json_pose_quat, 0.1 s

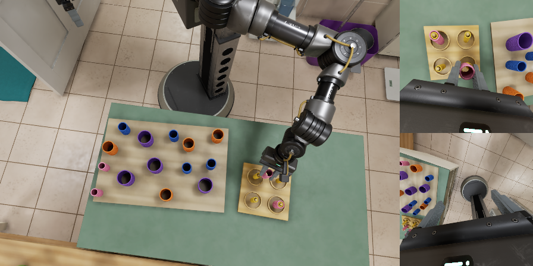R 453 59 428, 0 0 -100, 0 -100 0, 110. L 63 743 141, 30 24 -92, 65 -76 1, 27. Camera 363 748 1101, -14 -25 -96, -91 41 3
{"right": {"position": [0.453, 0.059, 0.428], "rotation": [0.000, 1.000, 0.000, 0.000], "gripper": 0.110}, "left": {"position": [0.063, 0.743, 0.141], "rotation": [0.064, -0.920, -0.339, -0.187], "gripper": 0.027}}

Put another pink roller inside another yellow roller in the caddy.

{"left": {"position": [0.024, 0.768, 0.141], "rotation": [0.082, -0.889, -0.414, -0.178], "gripper": 0.018}}
